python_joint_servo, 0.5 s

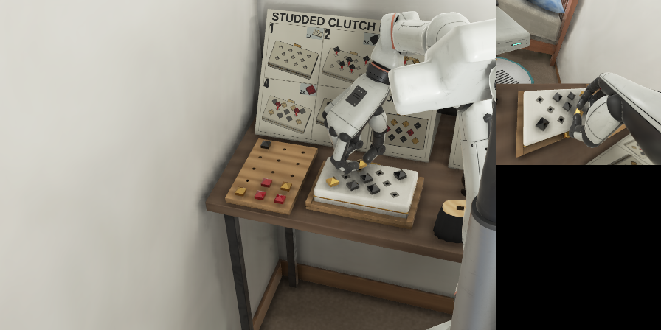R joints 14 27 90 0 99 -152, 564 -23 49, -6 -5 -100, -17 98 -4, 4, tips 24 48 155, 26 83 157, 9 64 89, -15 61 79, -31 60 72. Torso joints 355. Camera -431 504 1026, 73 -21 -65, -34 -94 -9
arm.servo_j([0.243, 0.474, 1.577, 0.001, 1.731, -2.660])
arm.gripper.move(0.004)
arm.move_thumb(0.024, 0.048, 0.155)
arm.move_index(0.026, 0.083, 0.157)
arm.move_middle(0.009, 0.064, 0.089)
arm.move_ring(-0.015, 0.061, 0.079)
arm.move_little(-0.031, 0.060, 0.072)
torso.move(0.355)

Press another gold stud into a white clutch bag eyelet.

arm.servo_j([0.248, 0.476, 1.590, 0.030, 1.694, -2.621])
arm.gripper.move(0.000)
arm.move_thumb(0.025, 0.054, 0.152)
arm.move_index(0.027, 0.078, 0.155)
arm.move_ring(-0.015, 0.062, 0.079)
